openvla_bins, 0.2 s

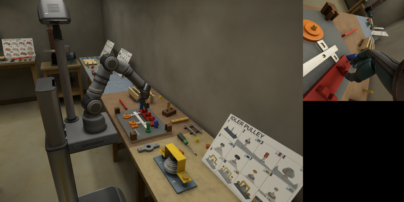R -54 44 1519, 23 83 50, -44 -37 82, 27, tips 12 19 104, 18 60 105, 4 59 105. Base. Camera 765, 2 -91 -42

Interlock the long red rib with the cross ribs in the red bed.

128 124 126 128 128 128 85 128 128 128 128 128 128 128 128 128 128 128 128
